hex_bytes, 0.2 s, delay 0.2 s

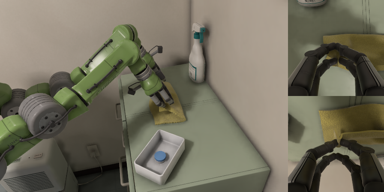R 28 516 649, 46 89 5, -10 0 99, 0, tips 18 -1 146, 18 15 146, -18 4 147, -18 -5 147. L 9 516 807, 46 89 5, 11 0 -99, 0, tips 18 3 147, 18 -6 148, -18 -3 144, -18 13 146. Camera 556, -7 59 80, 99 11 0

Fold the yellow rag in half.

8677FC8367FE8207FFFF18008008008008008008008008008008008007987F883D7FA7F07FAFFF800800800800800800800800800800800800
